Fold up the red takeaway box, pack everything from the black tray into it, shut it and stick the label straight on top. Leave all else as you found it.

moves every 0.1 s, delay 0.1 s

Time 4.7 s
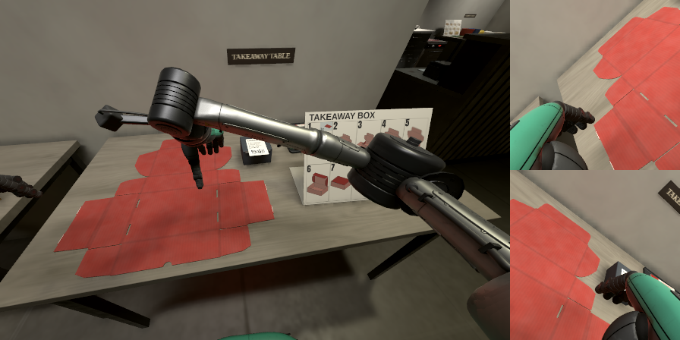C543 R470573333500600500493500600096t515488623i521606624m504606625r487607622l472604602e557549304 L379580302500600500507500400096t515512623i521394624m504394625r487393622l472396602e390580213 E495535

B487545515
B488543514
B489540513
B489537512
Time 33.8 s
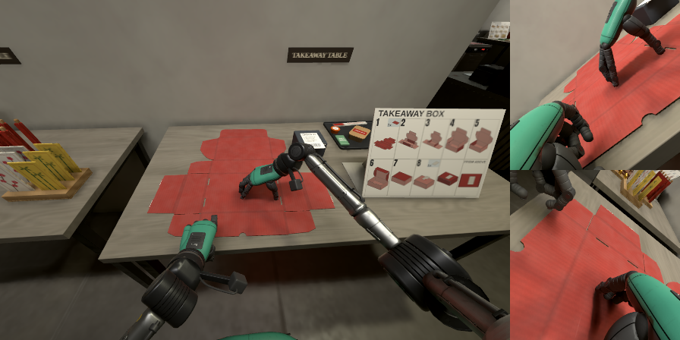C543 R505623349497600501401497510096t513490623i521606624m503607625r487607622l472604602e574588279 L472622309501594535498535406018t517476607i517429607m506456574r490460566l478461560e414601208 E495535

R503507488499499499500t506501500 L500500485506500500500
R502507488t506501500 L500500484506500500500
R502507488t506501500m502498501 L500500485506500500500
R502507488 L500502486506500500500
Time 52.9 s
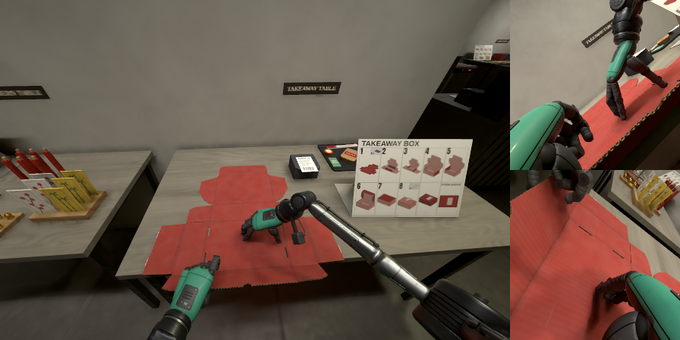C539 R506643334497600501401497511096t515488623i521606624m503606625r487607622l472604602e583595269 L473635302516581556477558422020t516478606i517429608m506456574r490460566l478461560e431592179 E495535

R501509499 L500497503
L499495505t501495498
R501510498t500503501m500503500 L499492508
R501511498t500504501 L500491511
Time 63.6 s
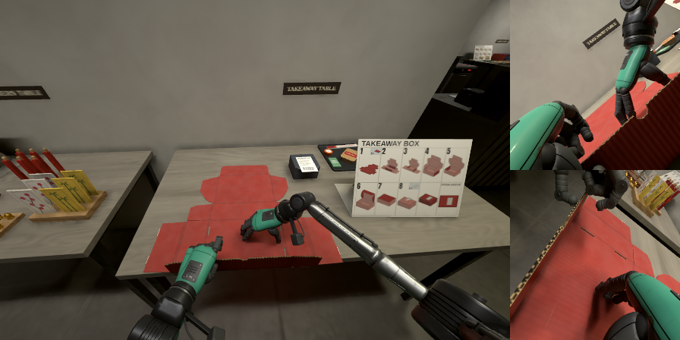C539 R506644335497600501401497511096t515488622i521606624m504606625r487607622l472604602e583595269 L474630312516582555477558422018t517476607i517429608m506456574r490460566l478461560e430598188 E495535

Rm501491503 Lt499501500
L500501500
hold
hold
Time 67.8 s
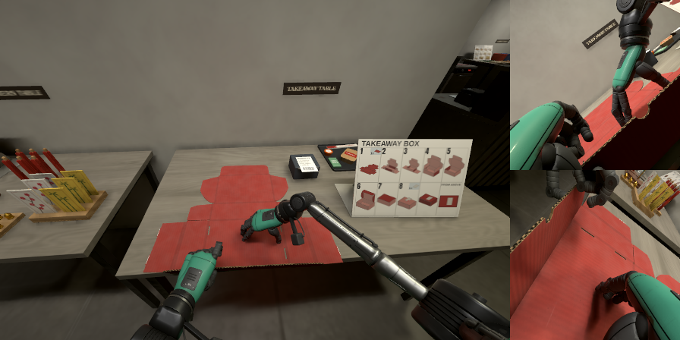C539 R506644334497600501401497511096t515488622i521606624m504606625r487607622l472604602e583595269 L474631309516582555477558422019t516477606i517429608m506456574r490460566l478461560e430597186 E495535

L501508491
L500509493
L500507495
L500505498
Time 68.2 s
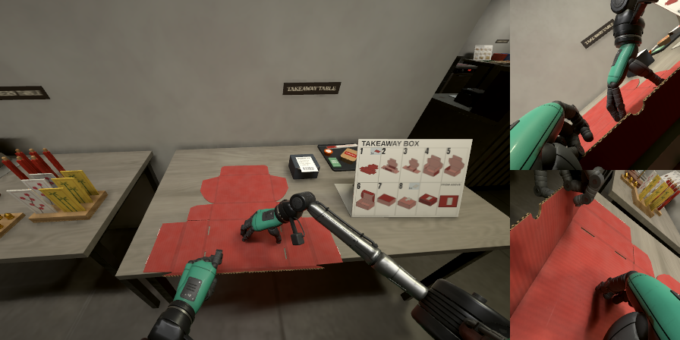C539 R506644335497600501401497511096t515489622i521606624m504607625r487607622l472604602e583595269 L474634305516582555477558422019t516477606i517429608m506456574r490460566l478461560e431595182 E495535

hold
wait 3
Rt500504501m501490503
hold
hold
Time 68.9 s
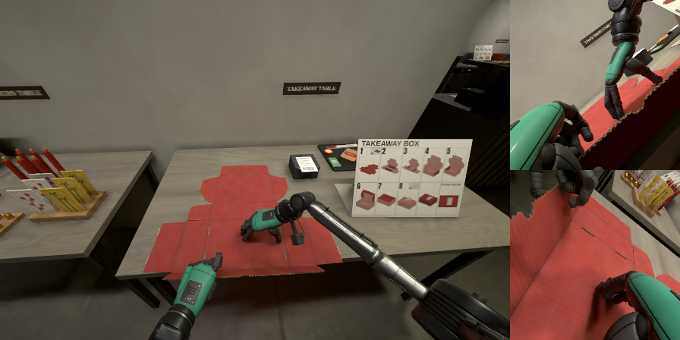C539 R506644335497600501401497511096t515489622i521606624m504607625r487607622l472604602e583595269 L474635304516582555477558422019t516477606i517429608m506456574r490460566l478461560e432594182 E495535

hold
hold
hold
hold
Rm500491502
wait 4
Rm501491501
hold
hold
hold
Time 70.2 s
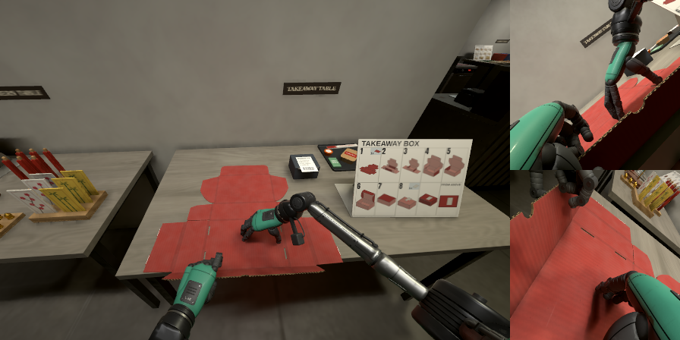C539 R506644334497600501401497511096t515488622i521606624m504606625r487607622l472604602e583595269 L474635304516582555477558422019t516477606i517429608m506456574r490460566l478461560e432594182 E495535

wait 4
Rm501491502
hold
hold
hold
Rm500491503
hold
hold
hold
Rm501491502
hold
hold
L500498499
L499495497
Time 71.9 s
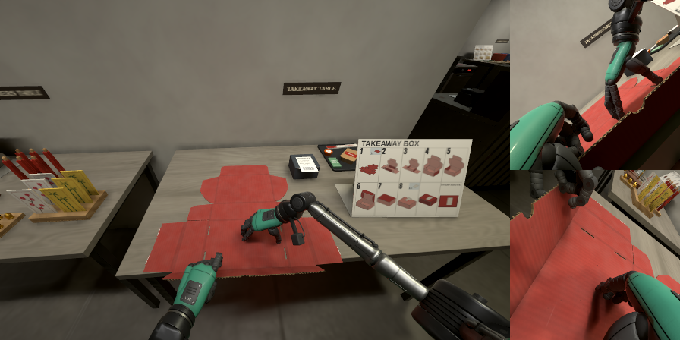C539 R506644334497600501401497511096t515489622i521606624m504606626r487607622l472604602e583595269 L474635304516582555477558422019t516477606i517429608m506456574r490460566l478461560e432594181 E495535

L499492495
L499491494
L499490495
Rm500492501 L499490495
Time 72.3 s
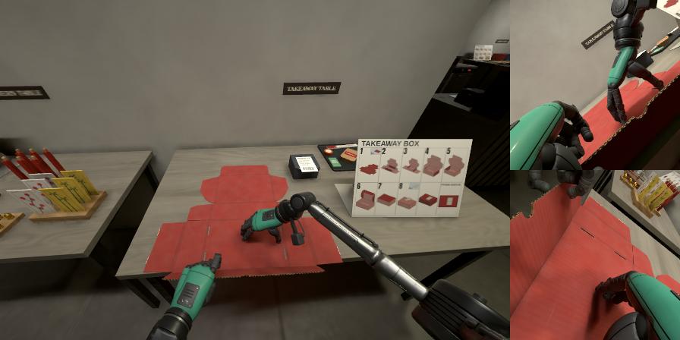C539 R506644335497600502401497511096t515489622i521606624m504606626r487607622l472604602e583595269 L474632302516582555477558422019t516477606i517429608m506456574r490460566l478461560e431591178 E495535

L500492496
L500495497
L500497499
hold
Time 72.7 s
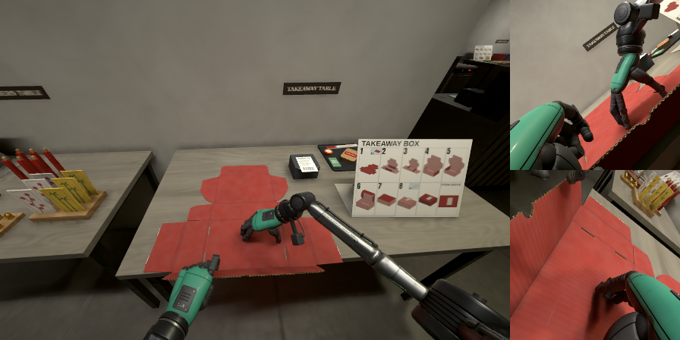C539 R506644334497600501401497511096t515489622i521606624m504606625r487607622l472604602e583595269 L474628300516582555477558422019t516477606i517429608m506456574r490460566l478461560e431590176 E495535

hold
hold
hold
Rm501491502
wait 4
Rm501491503
hold
hold
hold
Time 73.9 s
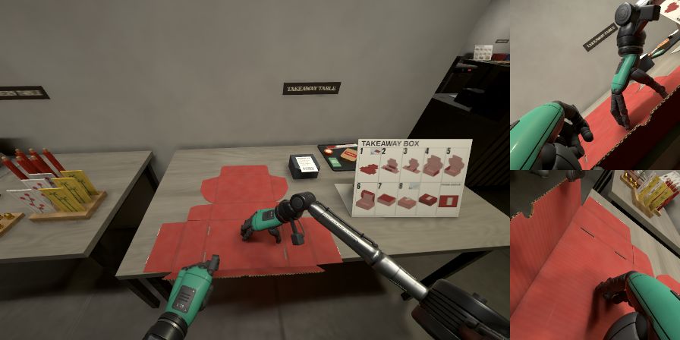C539 R506644335497600502401497511096t515489622i521606624m504606626r487607622l472604602e583595269 L474628300516582555477558422019t516477606i517429608m506456574r490460566l478461560e431590176 E495535

hold
Rm501492502
hold
R502510498 L500501502
R502507499 L500503503
R502503501 L501504504
R502498502m500492501 L501505505
R502496507 L500506505
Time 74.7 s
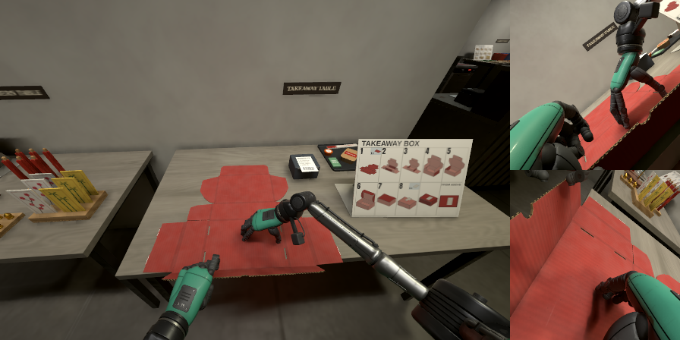C539 R506643334497600501401497511096t515491623i521606624m505606626r487607622l472604602e583595269 L474629300516582555477558422019t516477606i517429608m506456574r490460566l478461560e431590177 E495535

R500498514t500497500 L500506504
R498500517t500496500m500504499 L500506504
R498502514m500507499 L501506505
R499504510t500498500 L501505505
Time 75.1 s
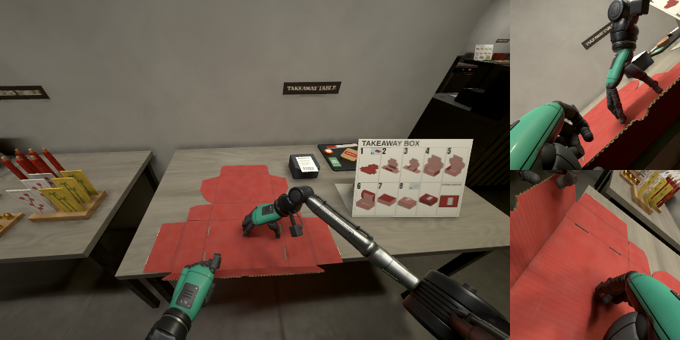C539 R506643340499600500401499510096t515489623i521606624m504601626r487607622l472604602e579593273 L474632302516582555477558422019t516477606i517429608m506456574r490460566l478461560e431593179 E495535

R499507505m500504499 L501506504
R500509502500501500500 L501505504
R501510502m498504500 L500504503
R501510502 L499502504
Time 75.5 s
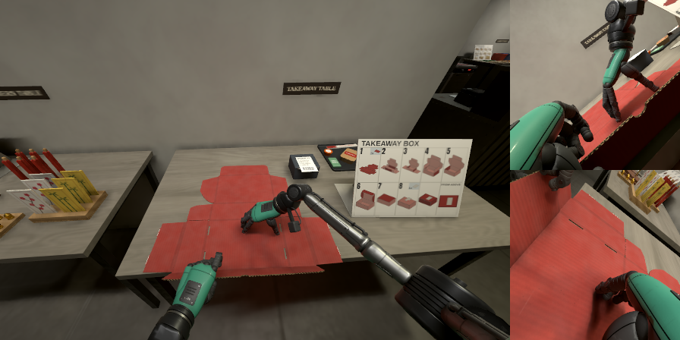C539 R505644342497600500401497511096t515487623i521606624m506604625r487607622l472604602e578593275 L474634304516582555477558422019t516477606i517429608m506456574r490460566l478461560e432594181 E495535

Rm496504500 L499498506
Rm496505501 L499494509
Rt499502501m496505501 L499492512
R501509500m496504501 L499492514
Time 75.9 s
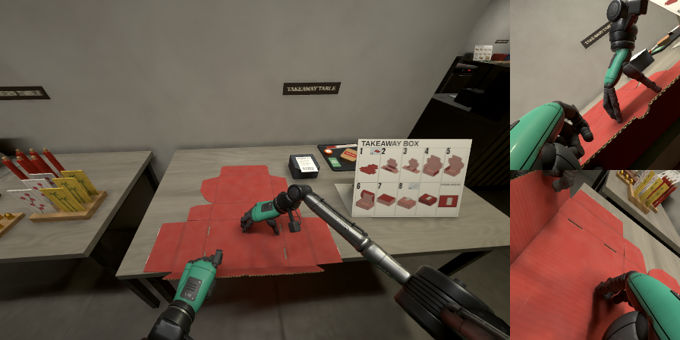C539 R505644343497600501401497511096t516486623i521606624m505606624r487607622l472604602e578593275 L474633306516582555477558422019t516477606i517429608m506456574r490460566l478461560e431595183 E495535

Rt498502501 L499493516
R501510501499500498500 L499494517t501500500
L499495518499500500500
Rt498503501 L500497519497500501500
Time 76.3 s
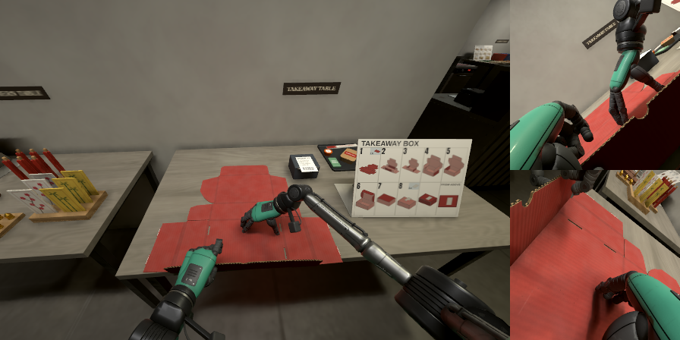C539 R505644343497600501401497510096t516487623i521606624m504607625r487607622l472604602e578593275 L474630313516582555477558422019t517477607i517429608m506456574r490460566l478461560e430600191 E495535

Rm497503501 L500499519495500501500
L499501519494500502500
R501509500m498501501 L499503519492500502500t499499499
Rt498504501 L499506518491500502500
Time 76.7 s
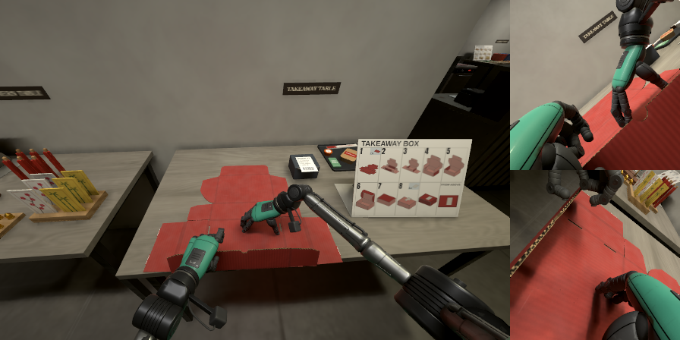C539 R506644343497600501401497511096t516487623i521606624m502610625r487607622l472604602e578593275 L474630320514586549476551417020t518478607i517429608m506456574r490460566l478461560e429604201 E495535

Rt498504501m499498501 L499507518491500503500t499498499
Rm500498501 L498508517491500503500t499498500
Rm500497501 L498510516491500502500t498498500
Rm501496501 L498512515491500502500
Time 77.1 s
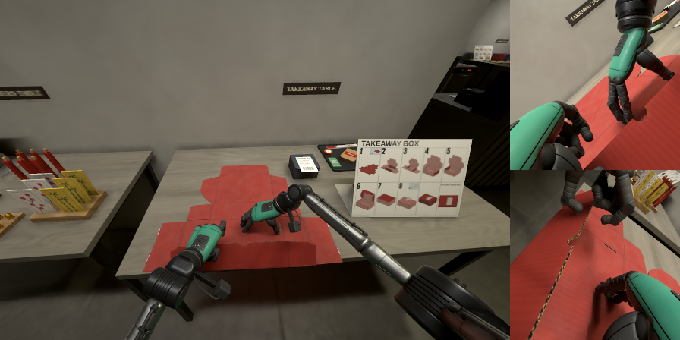C539 R506644343497600501401497511096t515487623i521606624m502610625r487607622l472604602e578593275 L473633327511592537474538411019t518477606i517429608m506456574r490460566l478461560e429607212 E495535

Rt498504501m501495501 L499513514491500503500
L499514513491500503500
Rt499504501m502494502 L499517512491500502500
Rt500504501m503494502 L499518510492500502500t500500502
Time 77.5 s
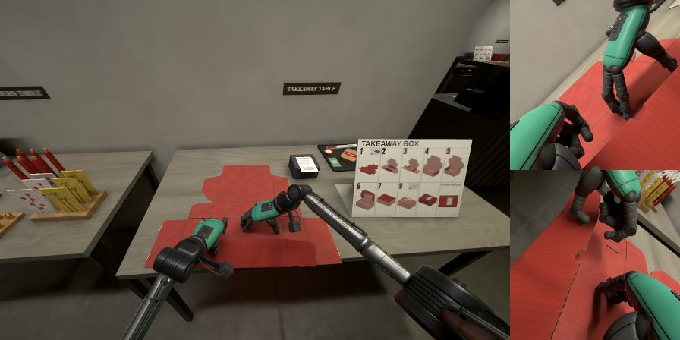C539 R506644343497600501401497511096t513488623i521606624m502610625r487607622l472604602e578593275 L473637331507597525473526407018t516475604i517429608m506456574r490460566l478461560e430609222 E495535

Rm503493502 L499516508493500502500t500501504
Rt501504501m504492502 L500514505
Rt502504501 Lt501503506
Rt503504501m504491502
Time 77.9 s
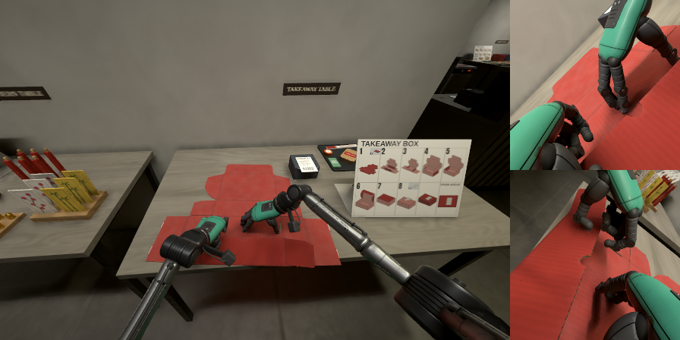C538 R506644344497600501401497511096t513488623i521606624m502609625r487607622l472604602e578593276 L473639333505598518473518406016t515474603i517429608m506456574r490460566l478461560e431609226 E495535

Rm504491502 L499513504t502504507
Rt504505502 L499513504499500500500
Rt504506502m504490502 Lt502505508
Rt504506502
Rt504506502m503490502 Lt502505508
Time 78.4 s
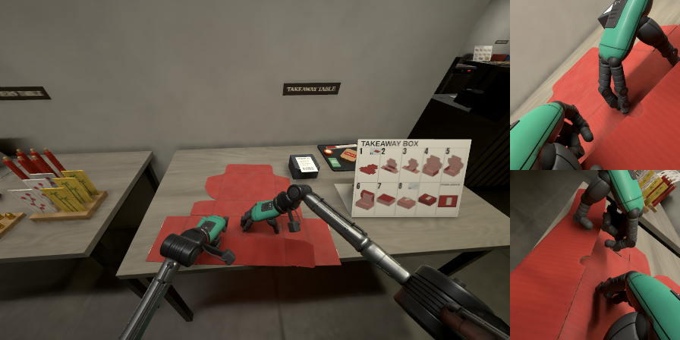C539 R506644344497600502401497511096t513488623i521606624m504608625r487607622l472604602e578593276 L473639333505598517473518406017t516475603i517429608m506456574r490460566l478461560e431609226 E495535

Rt505505501m503490502 Lt502505508
Rm502489502
Rt505503500 L500514503
L500512502501500499500
L501508502504500499500
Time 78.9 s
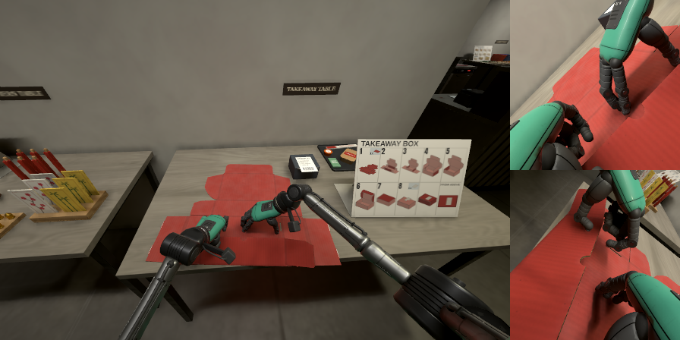C539 R506644344497600501401497511096t515489623i521606624m505607625r487607622l472604602e578593276 L473638334505598517473518406019t516477605i517429608m506456574r490460566l478461560e431609226 E495535

Rm501489502 L501503503506500498500
Rt503503501 L502499503507500498500t503503506
L502496502508500498500t503502504
L502494500508500497500t503500502
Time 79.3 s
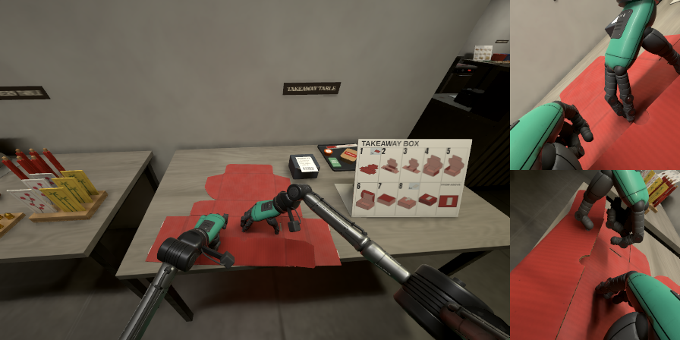C539 R505644343497600501401497511096t516488622i521606624m505606625r487607622l472604602e578593275 L473635334508596527473528408024t517481610i517429608m506456574r490460566l478461560e430609222 E495535

Rm500490502 L502493495508500497500t503497500
L501493491509500497500t502495499
Rt502504501 L500493488508500498500t500495498
Rt501504501m499490502 L500494488508500498500t499496497
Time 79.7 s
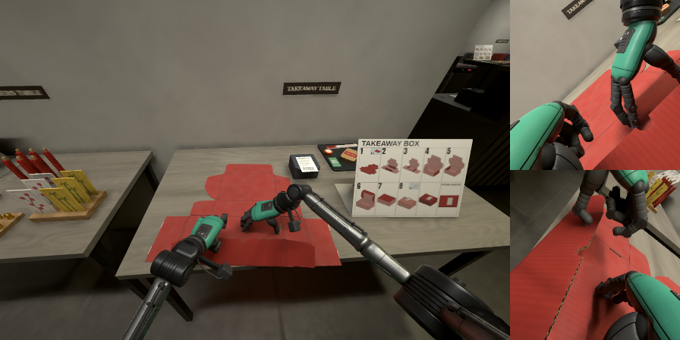C539 R505644343497600501401497511096t516488622i521606624m505606625r487607622l472604602e578593275 L474631330511592538474540412021t519479610i517429608m506456574r490460566l478461560e429608214 E495535

L500494488508500498500t499496497
L500495487508500497500t499497497
L500497486508500498500t499498498
Rm499490502 L500498486507500498500t498499498
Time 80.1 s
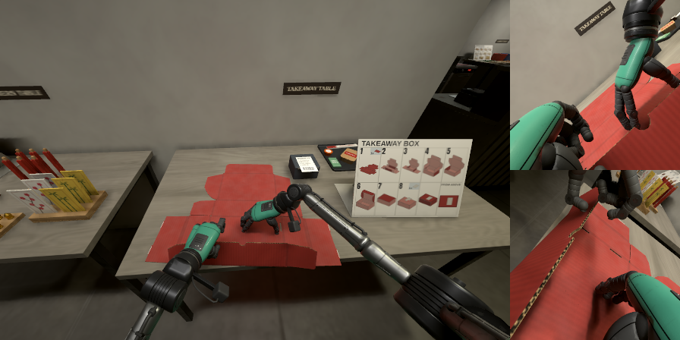C539 R505644343497600501401497510096t516488622i521606624m505606625r487607622l472604602e578593275 L474629325514587548476550417018t518476607i517429608m506456574r490460566l478461560e429606206 E495535

Rt501504501 L500499486506500498500
L499500486505500498500
L499502486t499501500
Rt501504501 L499504487
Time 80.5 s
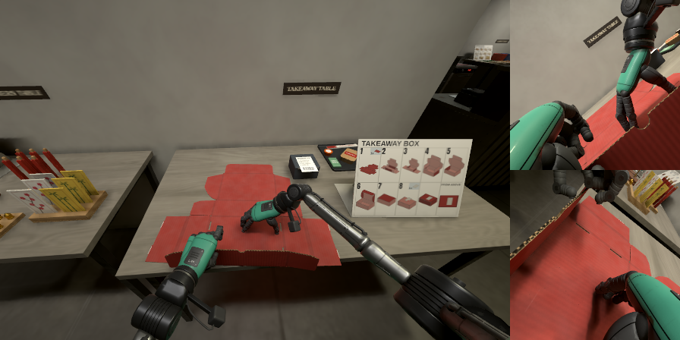C539 R505644343497600501401497510096t516488622i521606624m504606625r487607622l472604602e578593275 L473628319516582555477557421017t516475605i517429608m506456574r490460566l478461560e429602196 E495535

Rm499491502 L500505488500500500500t500501501
L500506488
Rt500504501 L500507488t501501501
R502510499 L499504488
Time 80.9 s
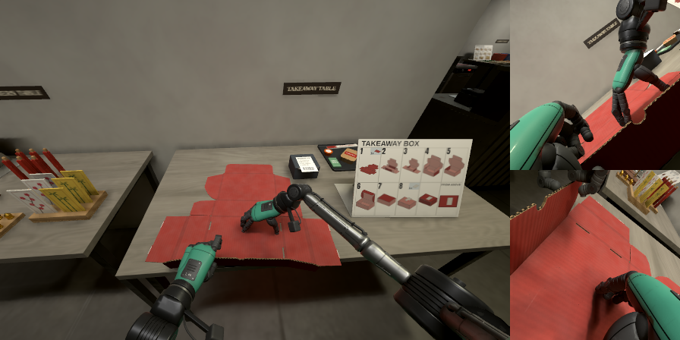C539 R505644343497600501401497510096t516488622i521606624m504606625r487607622l472604602e578593275 L473630313516582555477558422018t516476606i517429608m506456574r490460566l478461560e429599190 E495535

L498496488
L497489488
L498490491
L499494494
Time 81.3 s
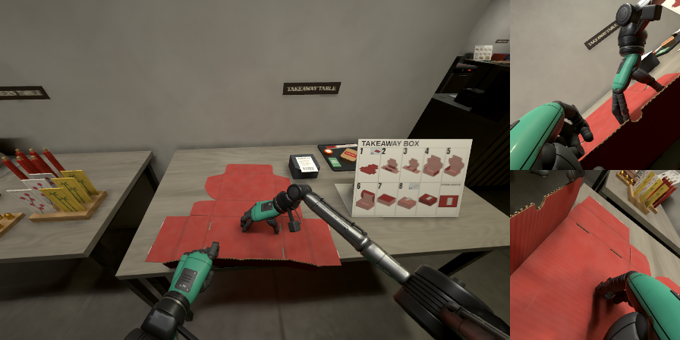C539 R505644343497600501401497510096t515488622i521606624m504606625r487607622l472604602e578593275 L472627307516582555477558422019t517477606i517429608m506456574r490460566l478461560e428595183 E495535

hold
hold
Rm499492502 L500500502
hold
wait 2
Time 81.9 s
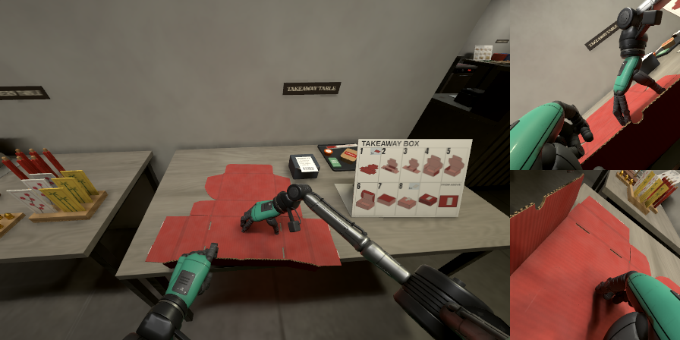C539 R505644343497600501401497510096t515488623i521606624m504606625r487607622l472604602e578593275 L472626306516582555477558422019t517477606i517429608m506456574r490460566l478461560e428594182 E495535

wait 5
Rt500504500
hold
Rm499492501
R502508499 L498500501
R502502499 L495498500498501501500
R501493499m499492502 L492496499496502501500
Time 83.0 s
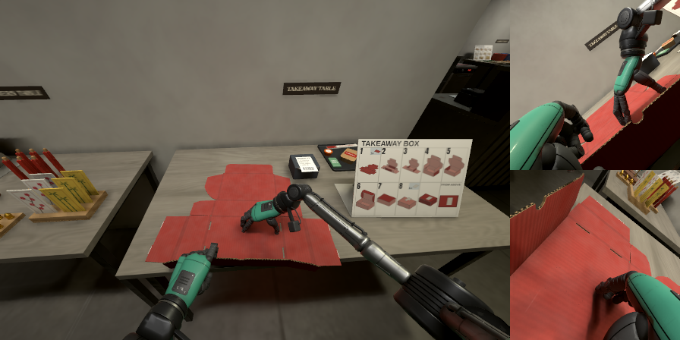C539 R505644343497600501401497510096t515489622i521606624m504607625r487607622l472604602e578593275 L472626306516582555477558422019t517477606i517429608m506456574r490460566l478461560e428594182 E495535

R501482499t500501501 L490495498495503502500
R500475498500502500500t500501502i500498501m501500500r500497500l500498501 L488495497494503502500
R500474493500507501500t500500502m501504499 L486494496493503502500
R500476489500512501500t500502501i500495501m501501498r500495500l500496502 L485494496493504502500
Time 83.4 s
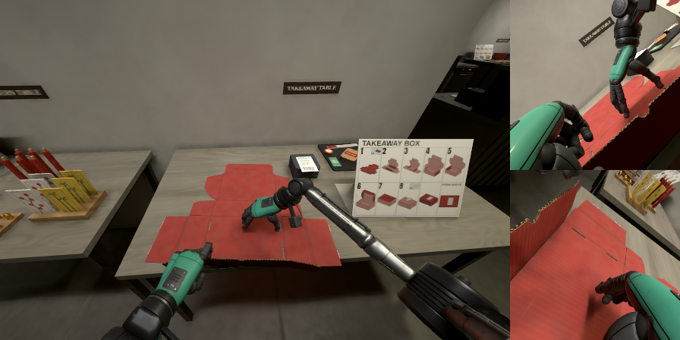C539 R506636342498600500401498513096t515491624i521605625m503599627r488605622l472603603e581592274 L467624304516587547472550418019t517477606i517429608m506456574r490460566l478461560e415592185 E495535

R501476488500515501500 L485494497494504502500
R501476487500516501500t500505500i500496500m500497499r500497500l500499500 L485494499495504502500t499504500i499497500
R502476487500516501500i500496500m500497500r500496500 L485496502496504502500
R501477487500516501500i500495500m500494500r500495500l500498501 L485497505497505502500i499496500
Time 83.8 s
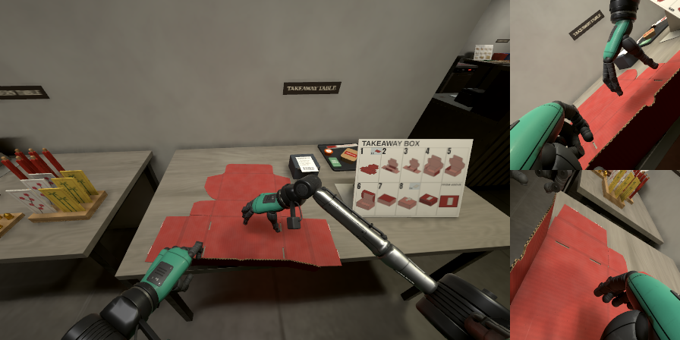C539 R506625336496600502406496535090t515494624i521599625m504599625r488601622l472600604e587593268 L460622303516591539466542416021t517479606i517428608m506456574r490460566l478461560e401586191 E495535

R500478487500515501500i500495500r500495500l500495503 L484498506497505502500t500504501i500495500
R500482488500515501500t500501499i500495500m500495500r500495500l500494504 L483498506497505502500
R498491488501516500500t500504500i500497500r500496500 L484498507497506502500t499506504i499494504
R497498488501516500500t500509501i500496500m500497500r500496500l501496502 L484498507497506502500t499503501i499498501
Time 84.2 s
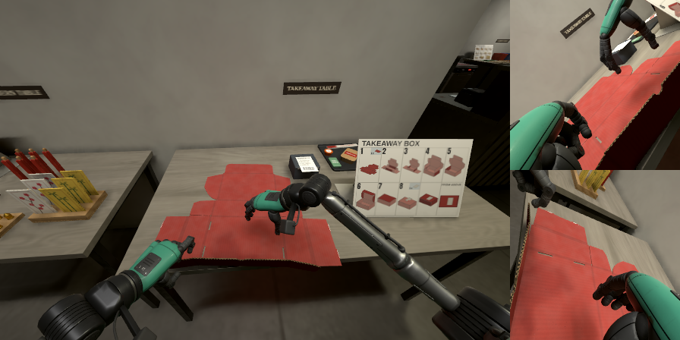C539 R506616331495600503418494556080t515498624i521593625m504593625r488594622l472596607e589594263 L453621306516593534458537417029t516483607i516422608m506456574r490460566l478461560e388578200 E495535

R497500488501515501500t500501500i500499500m500499500r500499500 L484498506497505502500t499506507i499494508
R497501488501515501500t500504500i500497500m500497500r500497500l500498501 L484498506498505502500t499505506
R496500488501516500500t500504500i500497500 L485498506498505502500t500508511i500493510
R496500488501516500500t500499499i500499500m500499500r500499500l500497501 L485498506497505502500t500503504i500498503
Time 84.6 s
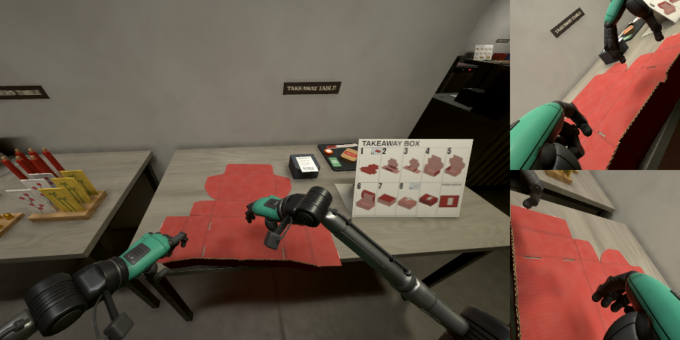C539 R505616326495600506433492574072t515503625i521590625m504590625r488591622l472592608e587598257 L446620308516594529450533420039t515490615i515415617m506456574r490460566l478461560e378565208 E495535

R496500488501516500500t500503499i500498500m500497500r500497500 L484497507497506502500t500504506i500495507
R497500487501516500500t500508500i500494500m500497500r500496500l500497500 L483498507497506502500i500498504
R497499487501515500500t500502500i500499500m500499500r500499500l500499500 L484498507497505502500t499507505i500493505
R497499488501515500500t500502500i500499500m500499500r500496500l500498500 L485497507497505502500t500503503i500499502
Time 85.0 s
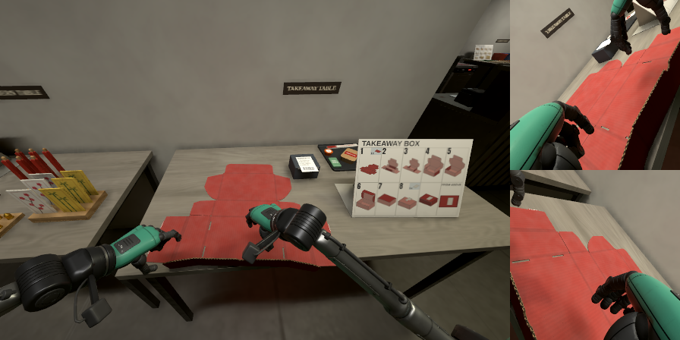C539 R503616321496600508451491587066t516507624i521587625m504588625r488588622l473589609e584601253 L440619311515596524443528423046t515495621i515410624m506456574r490460566l478461560e372553216 E495535

R497499488501516500500t500510499i500495500m500496500 L485497507497505502500t502507502i500494501
R497499488501516500500t500501500i500499500m500499500r500499500 L485497506497505501500t501502501i500499500
R497500487501515500500t500501500i500499500m500499500r500497500l500498500 L485498505497505501500t500507500i500494500
R497500487501516500500t500509500i500494500m500496500r500496500l500496500 L485498505497506502500t499503500i500498500
